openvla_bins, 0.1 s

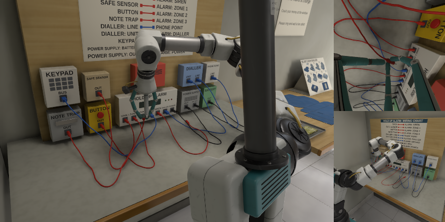R -95 25 913, -12 73 67, -17 -68 71, 14, tips 0 -19 167, 7 4 200, -13 2 201. Base. Camera 495, 5 -92 -39

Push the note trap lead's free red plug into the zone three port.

135 126 139 128 122 126 1 128 128 128 128 128 128 128 128 128 128 128 128
